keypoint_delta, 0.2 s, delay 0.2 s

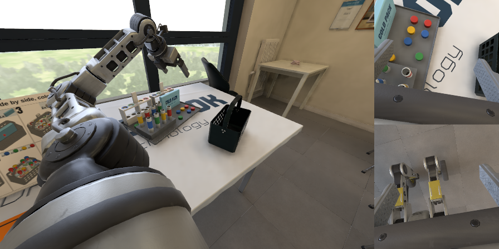R 369 141 -91, 0 100 0, 53 0 -85, 110. L -51 137 587, 37 72 58, 84 0 -54, 110. Base. Head 58 36. Camera 1188, 0 59 81, 100 0 0

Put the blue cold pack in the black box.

L462504528499499504496500500 E500500
